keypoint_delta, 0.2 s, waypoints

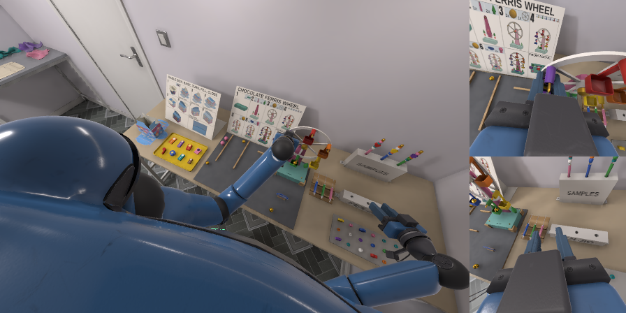R 550 605 163, 9 53 84, 99 0 -11, 33. L 247 561 475, 37 57 73, 89 0 -46, 20. Base. Camera 823, 0 84 55, 100 0 0

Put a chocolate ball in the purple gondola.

R500500500 L500501500515499493486499508 B500500500
